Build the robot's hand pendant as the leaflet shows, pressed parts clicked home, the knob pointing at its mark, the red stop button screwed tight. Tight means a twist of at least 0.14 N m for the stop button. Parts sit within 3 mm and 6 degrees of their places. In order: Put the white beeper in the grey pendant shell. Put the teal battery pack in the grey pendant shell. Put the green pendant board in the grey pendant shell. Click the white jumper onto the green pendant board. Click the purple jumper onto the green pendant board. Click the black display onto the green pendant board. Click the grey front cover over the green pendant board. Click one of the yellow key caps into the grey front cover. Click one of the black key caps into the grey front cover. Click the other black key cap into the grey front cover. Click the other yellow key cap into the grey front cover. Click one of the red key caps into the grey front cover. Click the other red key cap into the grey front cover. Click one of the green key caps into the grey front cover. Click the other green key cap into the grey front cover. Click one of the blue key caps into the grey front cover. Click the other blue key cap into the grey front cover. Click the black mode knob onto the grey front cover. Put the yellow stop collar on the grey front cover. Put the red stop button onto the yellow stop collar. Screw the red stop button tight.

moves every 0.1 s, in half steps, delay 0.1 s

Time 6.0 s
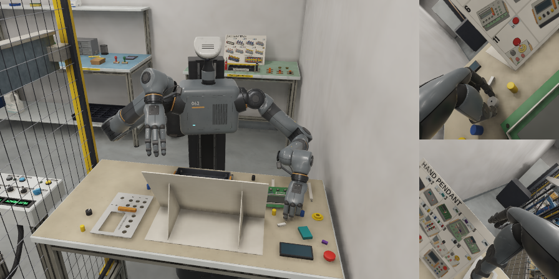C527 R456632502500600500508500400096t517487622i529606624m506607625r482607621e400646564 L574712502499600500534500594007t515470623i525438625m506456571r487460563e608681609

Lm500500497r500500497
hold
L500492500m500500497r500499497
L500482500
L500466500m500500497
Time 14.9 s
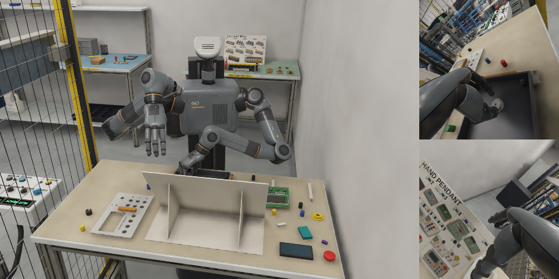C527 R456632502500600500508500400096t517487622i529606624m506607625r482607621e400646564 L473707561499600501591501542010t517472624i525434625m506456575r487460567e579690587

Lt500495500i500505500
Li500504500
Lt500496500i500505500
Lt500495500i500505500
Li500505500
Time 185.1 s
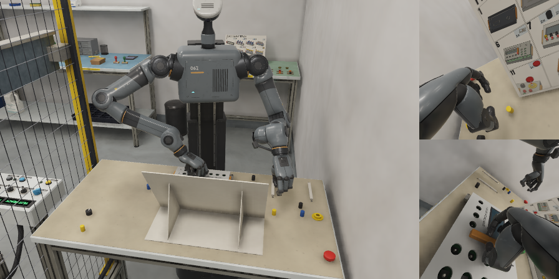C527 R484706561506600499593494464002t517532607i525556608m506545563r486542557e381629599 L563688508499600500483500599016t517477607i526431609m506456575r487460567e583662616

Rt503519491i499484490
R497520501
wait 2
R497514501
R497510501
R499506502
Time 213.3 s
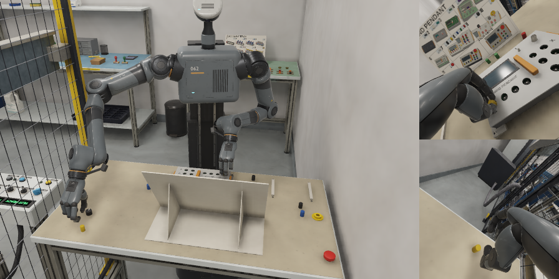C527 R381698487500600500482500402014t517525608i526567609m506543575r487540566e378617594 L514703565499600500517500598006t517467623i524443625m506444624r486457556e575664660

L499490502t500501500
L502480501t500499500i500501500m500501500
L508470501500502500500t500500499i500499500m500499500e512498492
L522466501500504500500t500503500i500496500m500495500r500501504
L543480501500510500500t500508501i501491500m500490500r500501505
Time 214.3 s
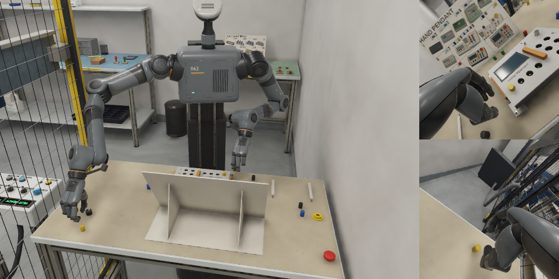C527 R381698487501600500482500402014t517525608i526567609m506543575r487540566e378617594 L531697567499600500530500595024t517474624i525433625m506433625r487460565e591654663

L566506503500514500500t500504500i500495500m500495500r500500501
L557506505500512500500t500502500i500498500m500499500
L538506503500508500500t500503500i500497500m500497500
L522504501499504497500t500502500
L509502500
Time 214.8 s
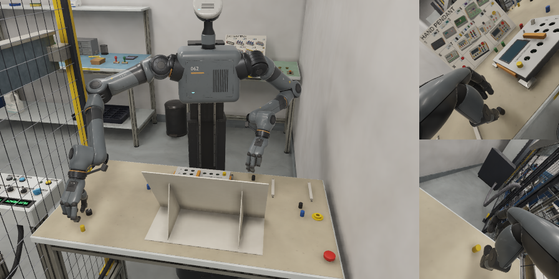C527 R381698487500600500482500402014t517525608i526567609m506543575r487540566e378617594 L547698568498600500542501591032t517478624i526428625m506429625r487460567e605639666

L503500499500500500500
hold
hold
L499506502
L499512502
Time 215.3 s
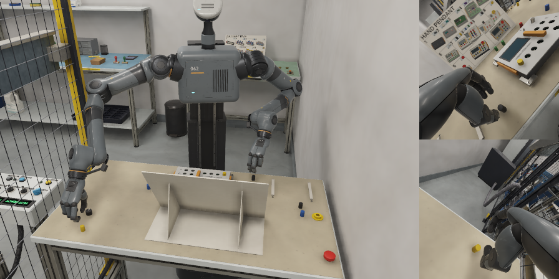C527 R381698487500600500482500402014t517525608i526567609m506543575r487540566e378617594 L548699568499600500542500591035t517479624i526427625m506427625r487460567e606638666

L499520502
L500526500t500497500i500503500m500503500
L501530498t500494499m500503499r500500499
L501530498t500498500m500502500r500501500
L500526500t500494499i500503499m500503499r500500499
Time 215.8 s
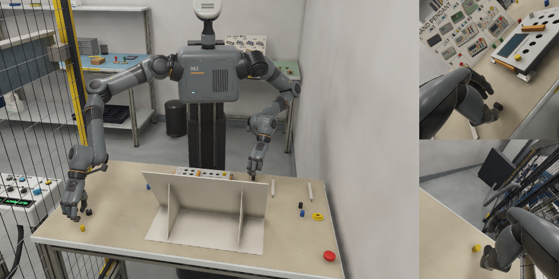C527 R381698487500600500482500402014t517525608i526567609m506543575r487540566e378617594 L548704568499600500542500591030t517476623i526429625m506429625r487460567e604640666

L497522501t500501500i500501500m500501500r500500501
L497512501
hold
Li500499500m500499500
Lt500497501i499505500m500504501
Lm500504500
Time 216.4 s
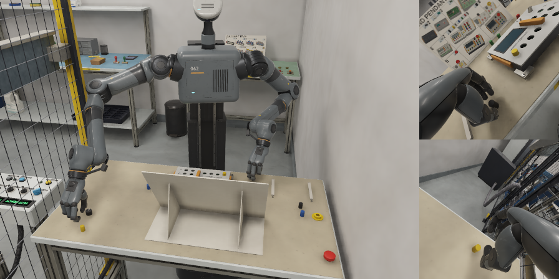C527 R381698487500600500482500402014t517525608i526567609m506543575r487540566e378617594 L548709568499600500542500591028t517476623i526431625m506431624r487460567e602642666

Lt500496500i499506500m500505500
Lt500494500i499506500m500506500
Li499506500
Lt500495500i499506500m500505500
Lt500495500i499506500m500506500
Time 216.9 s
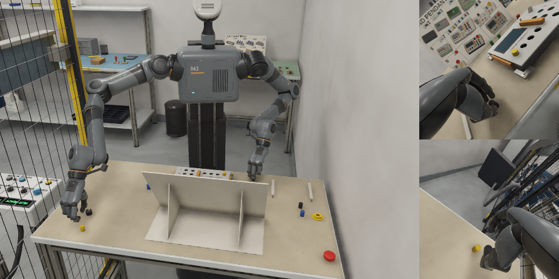C527 R381698487500600500482500402014t517525608i526567609m506543575r487540566e378617594 L548709568499600500542500591013t517469624i525440625m506439625r487460567e602642666

Lt500499500i500502500m500506500
Li500501499m500503499
Lt501489497i499507498m500503498r500500498
Lt502481494i499510497m500505497r500500497
Lt502480493m500507496r500500497
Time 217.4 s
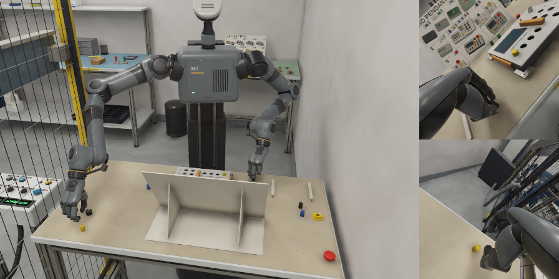C527 R381698487500600500482500402014t517525608i526567609m506543575r487540566e378617594 L548709568499600500542500591008t517468624i524443625m506443625r487460567e602642666

Li499511496m500508496r500500497
Lr500500497
Lt503482494r500500497
Lt503481494r500500497
Lt503481493i499512496m500509496r500500497
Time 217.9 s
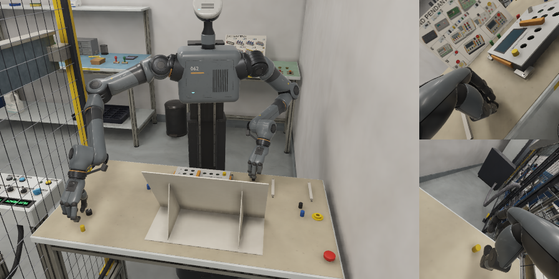C527 R381698487500600500482500402014t517525608i526567609m506543575r487540566e378617594 L548709568499600500542500591006t516466624i524444625m506443624r487460562e602642666

Lt503480493
Lr500499498
Lt501490497i500506498m500505498r500500499
Lt501500500i500499500m500499500r500500501
Lt500501500
Lt500501500i500498500m500498500
Lt500502500i500498500m500498500
Lt500502500i500497500m500497500
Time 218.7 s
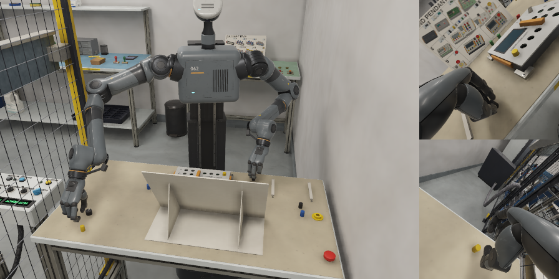C527 R381698487500600500482500402014t517525608i526567609m506543575r487540566e378617594 L548709568499600500542500591010t516468624i524442626m506442625r487459559e602642666

Lt500505500i501491500m500494500r500501503
Lt500503500i501494499m500496500r500501505
Lt501500500i500497499r500500505
Li500501500r500499504
L500502500i500501500
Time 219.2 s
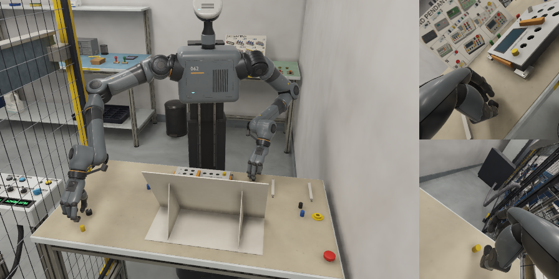C527 R381698487500600500482500402014t517525608i526567609m506543575r487540566e378617594 L548709568499600500542500591019t517471624i525435625m506436625r487460565e602642666

L499504502
L499504502r500500501
hold
hold
Lt500496500i500504500m500503500
Lt500494500i499506500m500506500
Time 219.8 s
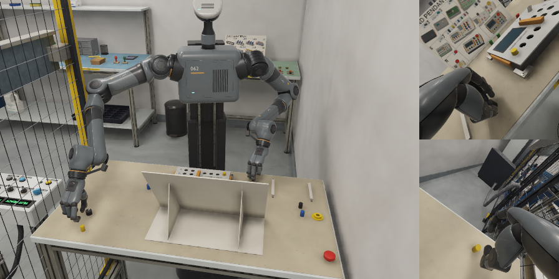C527 R381698487500600500482500402014t517525608i526567609m506543575r487540566e378617594 L548710568499600500542500591017t517470624i525436625m506436625r487459567e602642667

Lt500494500i499506500
Li499506500
Lt500499499m500500499
Lt500491497i500504498m500505498r500500499
Lt501483495i500506497m500508497r500500497
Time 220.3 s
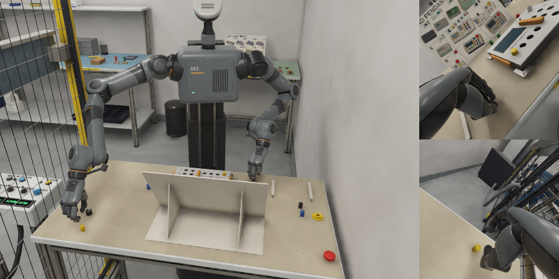C527 R381698487500600500482500402014t517525608i526567609m506543575r487540566e378617594 L548709568499600500542500591009t517467624i524443626m506440625r487459567e602642667

Lt502483495m500508497
Li499506498r500500497
Lt502486495i499507497r500500497
Lr500500497
Lt501486495r500500497
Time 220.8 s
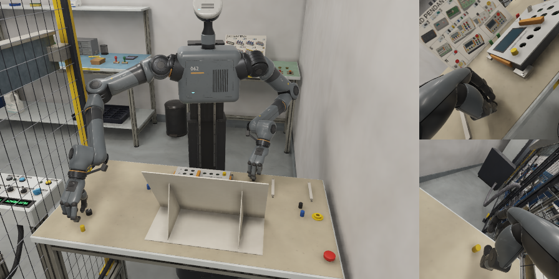C527 R381698487500600500482500402014t517525608i526567609m506543575r487540566e378617594 L548710568499600500542500591006t517465624i524443625m506441625r487459563e602642667

hold
Lr500499497
L500496500
L500490500
L500484500m500509496r500499498
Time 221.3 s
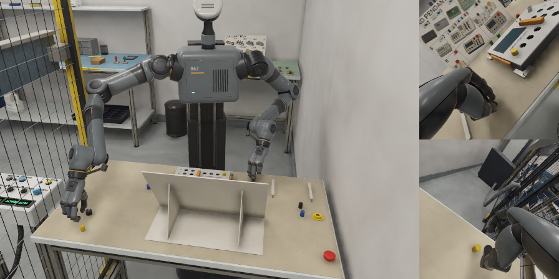C527 R381698487500600500482500402014t517525608i526567609m506543575r487540566e378617594 L548709568499600500542500591006t517465624i524443624m506441625r487458558e602642667

L496478500
L477472498500496500500
L456466496500492500500
L441462494500488500500
L436464492500486500500t501485495
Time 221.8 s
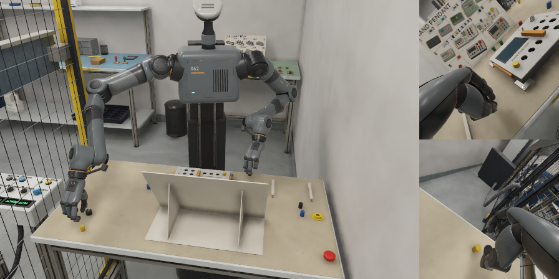C527 R381698487500600500482500402014t517525608i526567609m506543575r487540566e378617594 L541702568499600500538501592006t517465624i524443624m506441625r486458556e600645666

L434470495501486498500t501483494i499508497m500510495
L432476496500488500500t502481493m500511495
L428488499500488500500t502480493i499509497
L422498503500486500500
L421500505500486500500
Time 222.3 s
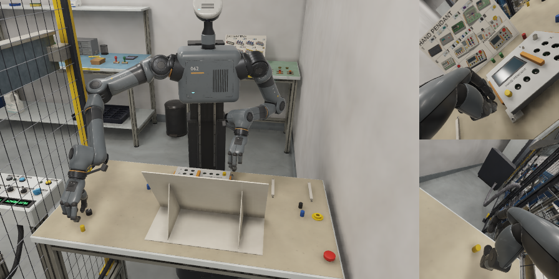C527 R381698487500600500482500402014t517525608i526567609m506543575r487540566e378617594 L523696566499600500526500597005t517464623i524443624m506441625r486458556e585658662

L425500506500488500500
L443512506500492500500
L464526502499496502500
L485526500499498502500t501484494i499507497m500510495e495502496
L496520500t501487496i500506498m500509496r500499500
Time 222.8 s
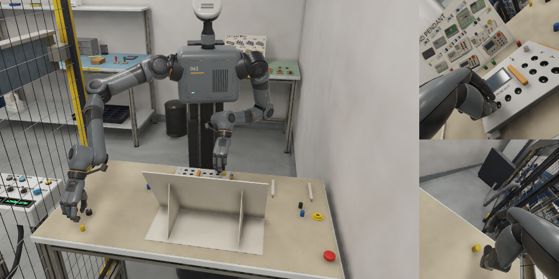C527 R380698487501600500482500402014t517525608i526567609m506543575r487540566e378617594 L507699567499600500518500598005t517464624i524443624m506441625r486458556e570665659

hold
L502504501
Lt501486495
hold
hold
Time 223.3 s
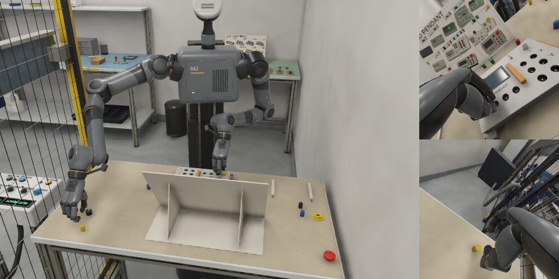C527 R381698487501600500482500402014t517525608i526567609m506543575r487540566e378617594 L507701567499600500518501598006t517465624i524443624m506441625r486457556e571665659

L496498498
L492496499
hold
hold
L501500498
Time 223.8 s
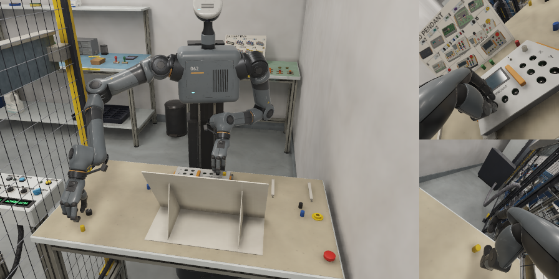C527 R381698487501600500482500402014t517525608i526567609m506543575r487540566e378617594 L506701567499600500518501598006t517465624i524443624m506441625r486457556e570666658

L501502498
L498504499
L498504499
hold
L500502500
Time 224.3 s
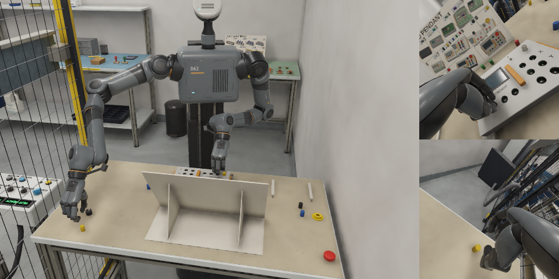C527 R381698487500600500482500402014t517525608i526567609m506543575r487540566e378617594 L506701567499600500518501598006t517465624i524444624m506441625r486457556e570666658

hold
hold
L502500501
L504500502
hold
L499500502
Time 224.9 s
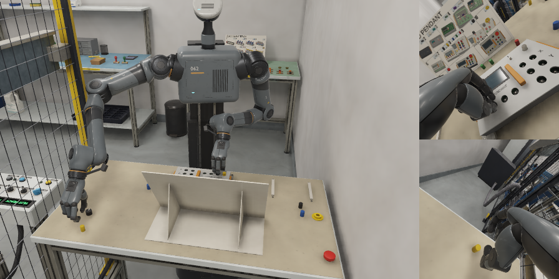C527 R381698487500600500482500402014t517525608i526567609m506543575r487540566e378617594 L506701567499600500518501598006t517465624i524444624m506441625r486457556e570665658

L499502502
L499504502
L500506500
L500506500
L501506498
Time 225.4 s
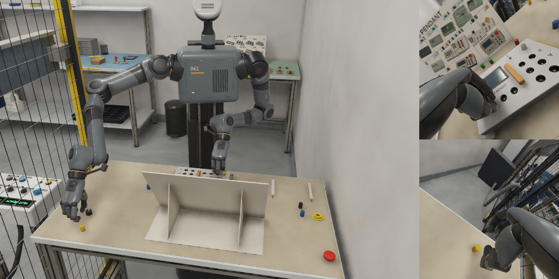C527 R381698487500600500482500402014t517525608i526567609m506543575r487540566e378617594 L506702567499600500518501598006t517465624i524444624m506441625r486457556e570665659

hold
Lt501484495m500510495
Lt502482494i499507498m500511495
Lt502480493i499508497m500512494
hold
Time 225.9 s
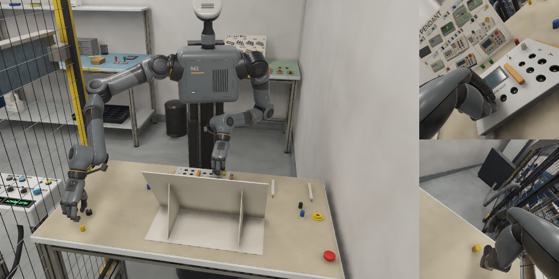C527 R381698487500600500482500402014t517525608i526567609m506543575r487540566e378617594 L506703567499600499518501598006t517465624i524444624m506441625r486457556e570665659

hold
L502504501
L504502502
hold
L504502500
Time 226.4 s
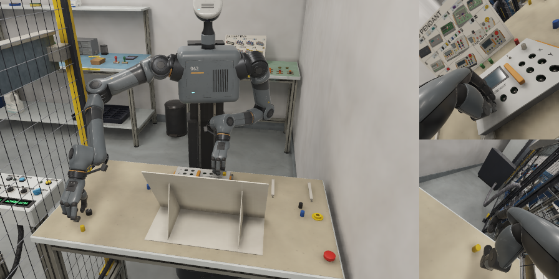C527 R381698487501600500482500402014t517525608i526567609m506543575r487540566e378617594 L506703567499600499518501598005t517464624i524444624m506441625r486457556e570665659

L502500501t501486496i500505498m500509496
L502502501
hold
L500504500
L499504497
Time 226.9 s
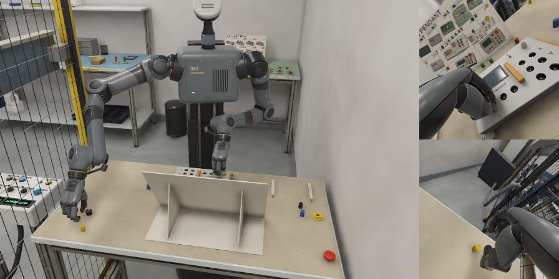C527 R381698487501600500482500402014t517525608i526567609m506543575r487540566e378617594 L507703567499600500518501598006t517465624i524444624m506441625r486457556e571665659

hold
Lt501484494i500506498m500510495
L500502500t501482493i500507498m500511495
Lt501480492i499508497
hold
